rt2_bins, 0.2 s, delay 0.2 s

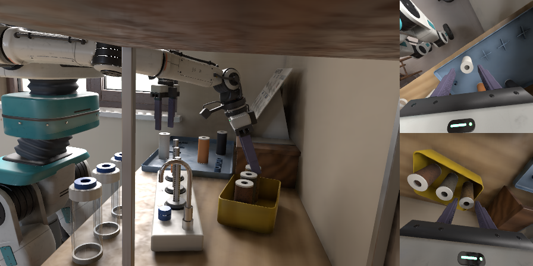R 674 29 110, 36 10 -93, -25 97 0, 54. L 292 315 142, 0 0 -100, 30 95 -1, 70. Base. Camera 707 -806 381, -23 95 -21, 97 24 5

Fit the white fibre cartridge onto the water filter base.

0 125 127 158 128 127 129 148 128 128 128 128 128 128 116 128 128 128
